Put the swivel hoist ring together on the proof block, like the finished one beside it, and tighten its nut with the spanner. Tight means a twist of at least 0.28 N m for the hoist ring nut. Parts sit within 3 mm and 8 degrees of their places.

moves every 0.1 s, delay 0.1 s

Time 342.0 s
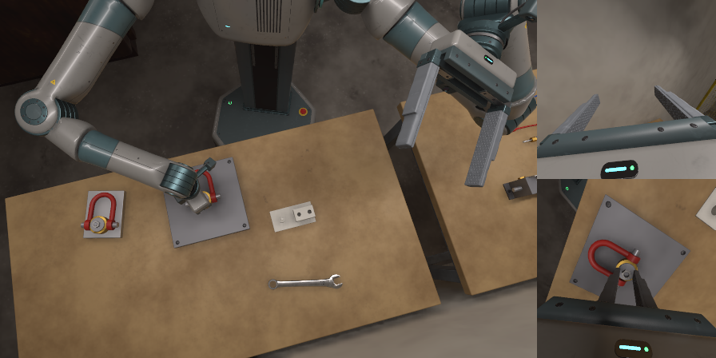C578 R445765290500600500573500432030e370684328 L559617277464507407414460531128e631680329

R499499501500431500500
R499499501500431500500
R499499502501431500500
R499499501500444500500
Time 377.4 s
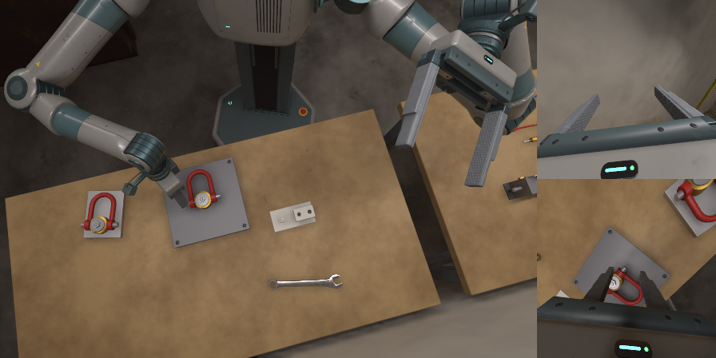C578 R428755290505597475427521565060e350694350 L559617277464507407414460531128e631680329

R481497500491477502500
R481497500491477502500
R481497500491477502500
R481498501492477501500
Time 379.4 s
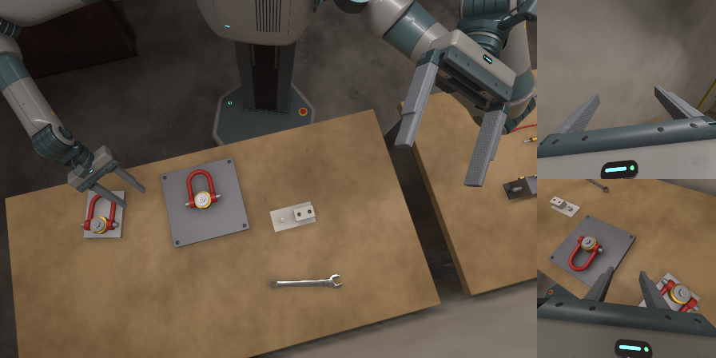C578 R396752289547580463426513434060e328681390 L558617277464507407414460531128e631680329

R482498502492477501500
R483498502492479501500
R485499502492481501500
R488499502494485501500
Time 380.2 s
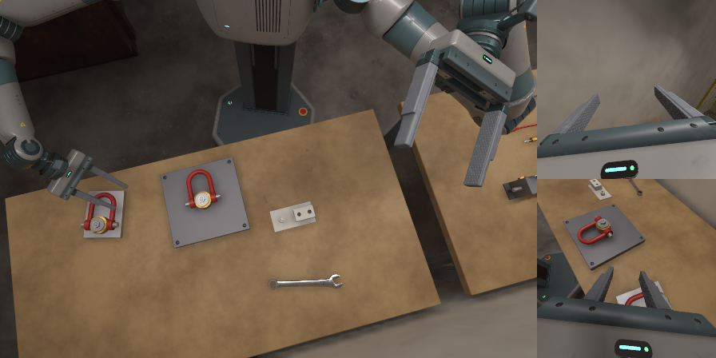C578 R387752289558576472456500410060e328683390 L558617277464507407414460531128e631680329

hold
hold
hold
hold
R501498501
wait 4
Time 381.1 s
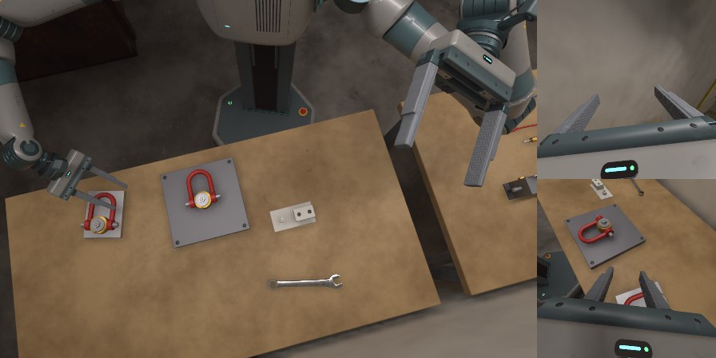C578 R387752289558576472457500410060e328683390 L558617277464507407414460531128e631680329

L501498501
L501496499499500502500
L501492497498499504500
L501488495496499506500e497504498
L502482493495498508500e499503498
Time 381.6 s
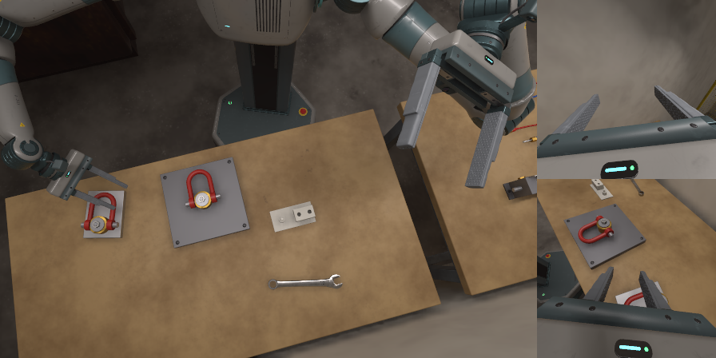C578 R387752289558576472457500410060e328683390 L559614275464503407415457531128e630681328

L503478491493498510500e498503499
L504473490492498512500e498504498
L505468489490498514500e499505499
L506465488488499515500e498505500
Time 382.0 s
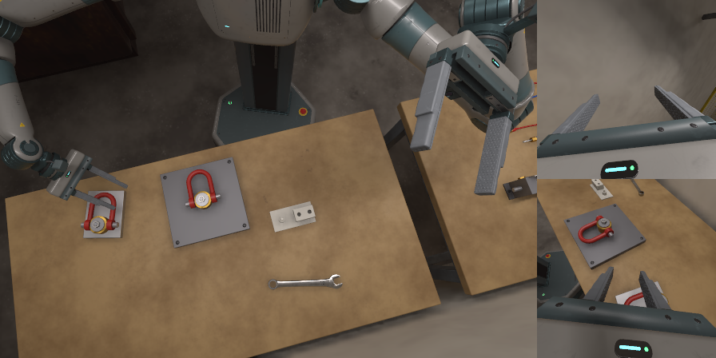C578 R387752289558576472457500410060e328683390 L559606272467492406420449533128e630681328

L507462489486499516500e497507499
L507459490485499516500e497505498
L508457492483499517500e497506498
L507456494481500516500e497507498
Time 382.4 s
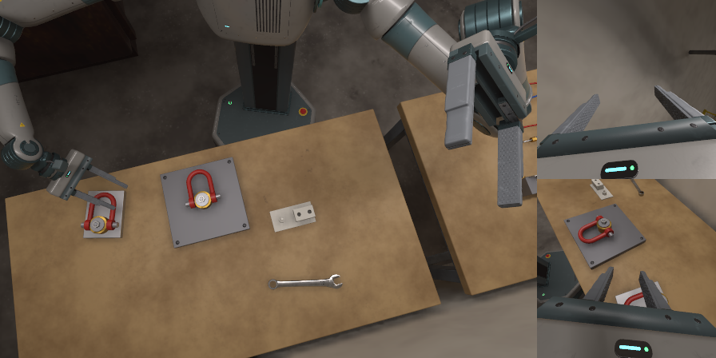C578 R387752289558576472457500410060e328683390 L562593267471471409430441541128e630682328

L506457498480501515500e497508498
L504458501478503513500e495507498
L501460505477504511500e497508499
L496463509476505508500e496509498
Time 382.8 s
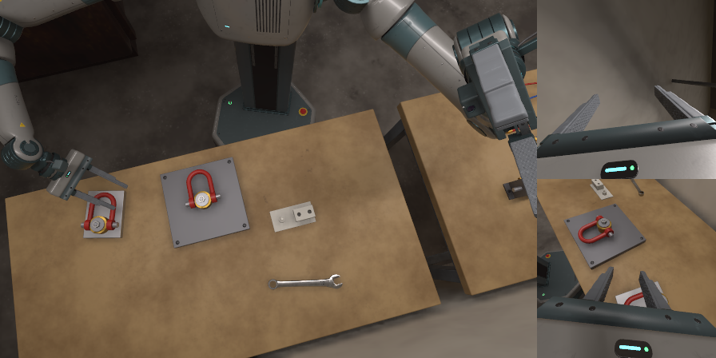C578 R387752289558576472457500410060e328683390 L563579267476446420441443557128e629684327

L490469512476507505500e496509498
L483475515476508501500e496509498
L476484516477509497500e495509498
L467493517478510493500e494508497
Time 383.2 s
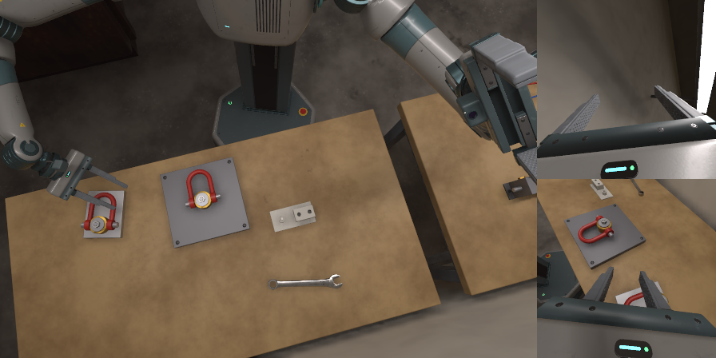C578 R387752289558576472457500410060e328683390 L557569271470424442448462577128e628686327

L459504517480511489500e494509497
L452515515483512484500e494509497
L446528510486512480500e497509499
L442541505489511476500e495508498
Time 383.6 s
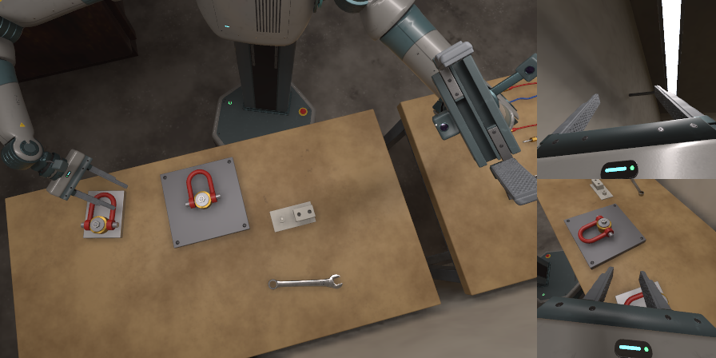C578 R387752289558576472457500410060e328683390 L543573275453421461454484587128e627688327

L439554500492510473500
L439567494496510470500e497507499
L442578489500508468500e498507500
L447589481504506466500e497506499
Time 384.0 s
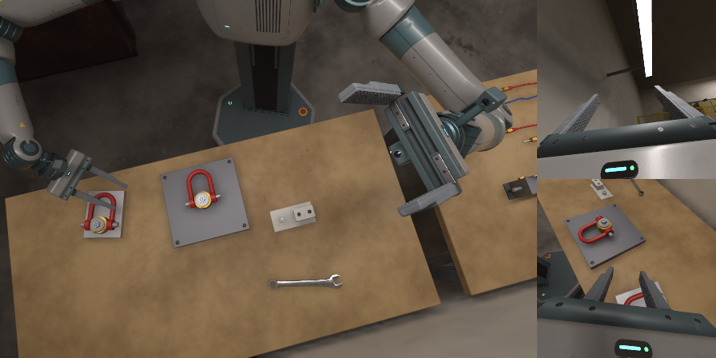C578 R387752289558576472457500410060e328683390 L520598272423443473464505593128e626691327

L454598476508503465500e498506500
L463604472511501465500e497505499
L473608469513499465500e497505499
L484610467514497465500e498503499
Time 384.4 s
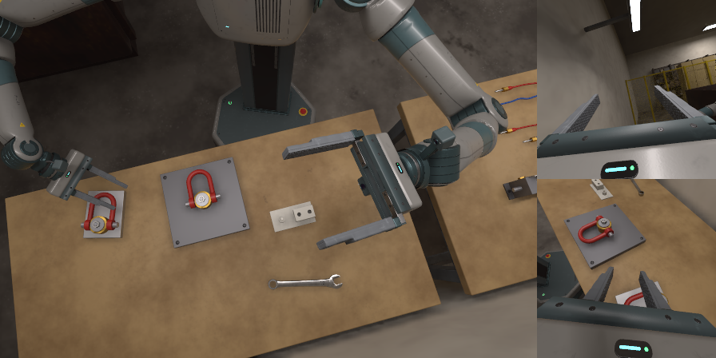C578 R387752289558576472457500410060e328683390 L507633262407481470468507594128e625694327

L495609467515494466500e498503499
L505606468516492468500e498503499
L514601469516489470500e497504499
L521594471516488472500e498502499
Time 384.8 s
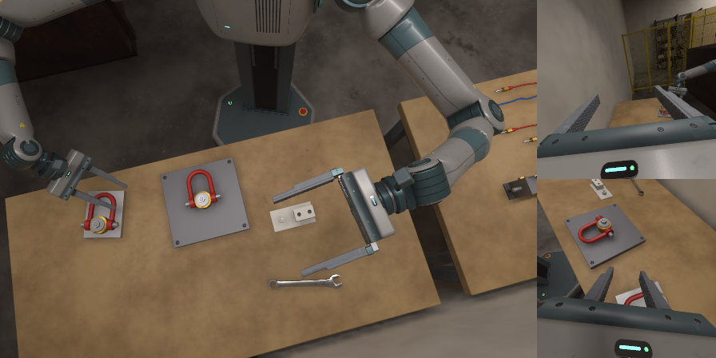C578 R387752289558576472457500410060e328683390 L508669251410521461461503592128e625696327

L527586474515487474500e496504498
L531579477514487476500e497503498
L533570481512487478500e497502498
L533560484511488480500e497502498
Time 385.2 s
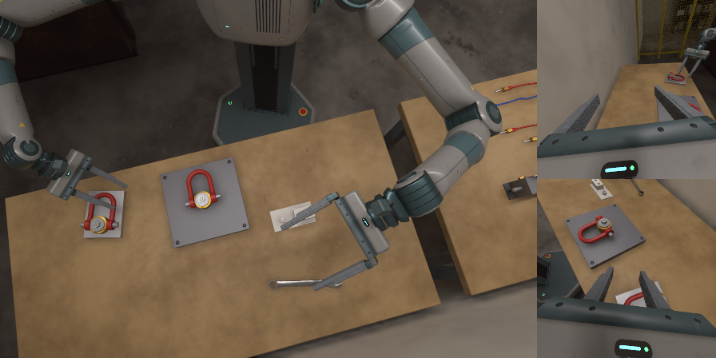C578 R387752289558576472457500410060e328683390 L518695243426550455448501586128e624697327

L532550487509488483500e497502498
L530542490508489485500e497503498
L526534492506491488500e497503498
L522526494505493490500e497502498
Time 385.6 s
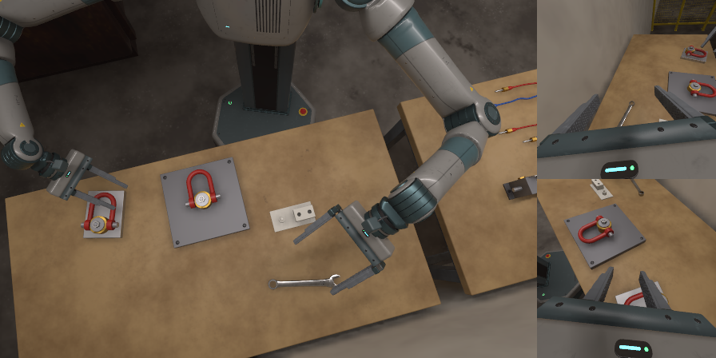C578 R387752289558576472457500410060e328683390 L527709240439564452440502580128e624698327

L516519497504494493500
L511511499
L506505500501498498500
hold
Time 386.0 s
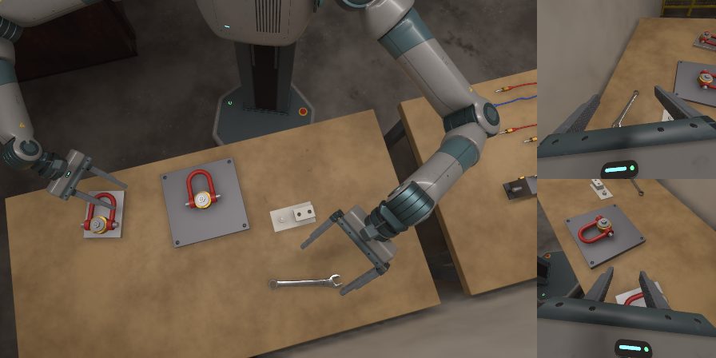C578 R387752289558576472457500410060e328683390 L531714238446569452436503577128e624698327

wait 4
L500498502
hold
L501498502
hold
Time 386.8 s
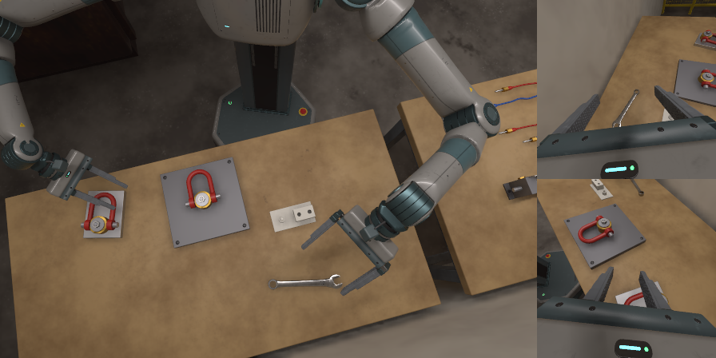C578 R387752289558576472457500410060e328683390 L532714239446569452436503576128e624698327

hold
hold
L499503500501502497500
L498509498502504495500
L496517495504508491500
